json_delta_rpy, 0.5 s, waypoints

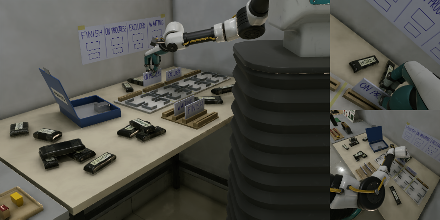R 413 -648 85, 7 -6 -100, 76 -64 9, 0, tips 15 41 124, 23 54 125, 5 54 125, -10 43 56, -22 42 51. Base. Camera 293 804 476, 4 -93 -37, -100 -4 -3

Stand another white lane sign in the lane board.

{"arm": {"position": {"x": -1.3, "y": 1.3, "z": -7.1}, "rotation": {"roll": 0.6, "pitch": 1.6, "yaw": 1.1}, "thumb": {"thumb_x": 2.2, "thumb_y": 18.0, "thumb_z": -7.3}, "index": {"index_x": -1.3, "index_y": -8.4, "index_z": -3.6}, "middle": {"middle_x": -0.2, "middle_y": -9.5, "middle_z": -4.8}, "ring": {"ring_x": -0.5, "ring_y": -0.4, "ring_z": 0.4}, "little": {"little_x": 0.7, "little_y": -0.9, "little_z": 0.7}}, "base": {"forward": 0.0, "left": -0.2, "turn_left": 0.0}}
